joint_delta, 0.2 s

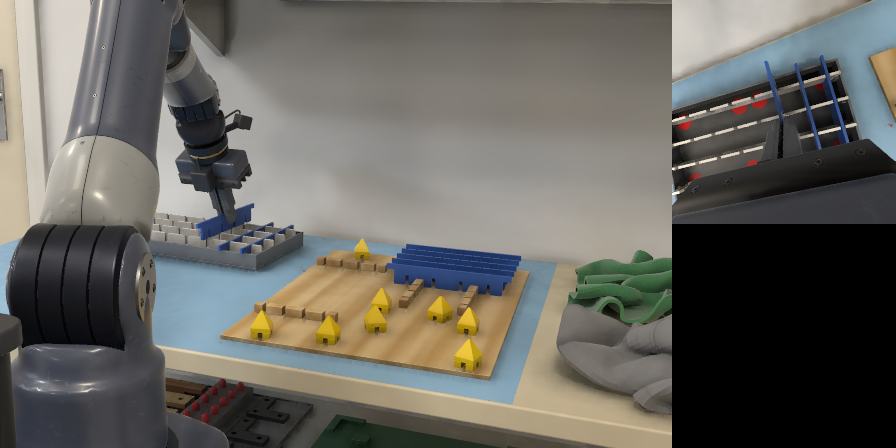R joints -18 44 68 -13 46 29, 661 156 865, 42 -4 -91, -7 -100 1, 3. Torso joints 382. Base. Camera -534 -448 1171, 92 31 -23, 33 -94 2

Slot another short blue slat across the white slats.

R499502502499496502497 B500500500
